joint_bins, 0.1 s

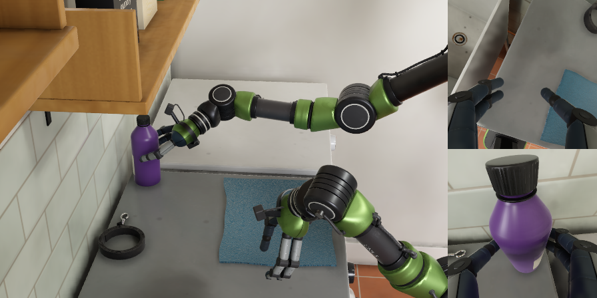R joints 9 49 44 61 -58 39, 918 -253 94, 86 0 -51, 0 -100 -1, 63, tips 0 -39 145, 12 41 147, -12 40 146. L joints 10 17 122 44 -104 118, 575 220 133, 35 0 -94, 32 -94 12, 60, tips 0 39 145, 12 -38 146, -12 -38 146. Torso joints 559. Camera 545 1277 970, 10 -87 -49, -99 -11 -1

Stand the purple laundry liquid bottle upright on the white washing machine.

129 127 138 124 123 136 97 128 128 128 128 128 128 128 128 128 128 128 128 128 128 128 123 128 128 128 128 128 128 128 128 128 128
